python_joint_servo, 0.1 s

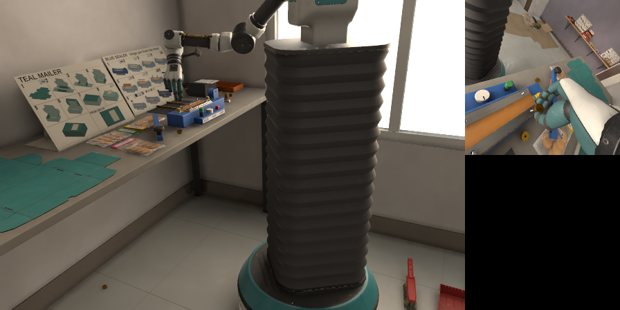R joints 29 31 63 64 -99 -93, 457 -383 890, 0 0 -100, 10 100 0, 15, tips 15 31 124, 23 61 125, 6 59 125, -10 43 56, -22 41 51. Torso joints 459. Base. Camera 395 1231 1277, -9 -92 -38, -99 11 -5
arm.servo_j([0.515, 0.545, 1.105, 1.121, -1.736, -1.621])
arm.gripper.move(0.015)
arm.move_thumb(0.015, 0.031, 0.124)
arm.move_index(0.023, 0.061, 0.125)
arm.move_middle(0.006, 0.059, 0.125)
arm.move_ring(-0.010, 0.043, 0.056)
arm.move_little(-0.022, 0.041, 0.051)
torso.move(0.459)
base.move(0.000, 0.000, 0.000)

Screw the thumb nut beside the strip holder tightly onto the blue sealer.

arm.servo_j([0.528, 0.530, 1.065, 1.100, -1.746, -1.676])
arm.gripper.move(0.000)
arm.move_thumb(0.016, 0.041, 0.121)
arm.move_index(0.023, 0.056, 0.124)
arm.move_middle(0.006, 0.056, 0.124)
arm.move_little(-0.021, 0.041, 0.052)
